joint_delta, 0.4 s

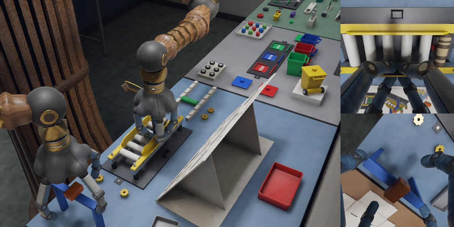R joints 84 73 -125 134 53 -78 58, 397 -335 119, 0 0 -100, 100 1 0, 153, tips 0 -88 178, 73 0 178, 0 85 179, -74 0 178. L joints 36 47 -106 117 45 -97 40, 433 -15 86, 0 0 -100, -71 70 0, 11, tips 0 14 179, 15 0 179, 0 -16 179, -16 0 179. Torso joints 483. Base. Camera 917 -655 827, -43 64 -63, 84 54 -3

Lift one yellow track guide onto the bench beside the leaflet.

R489521541546535467510483t500515500i495500500m500492500r505500500 L498503508507506491502489t500490494i487499492m501513492r512501492 B500500500
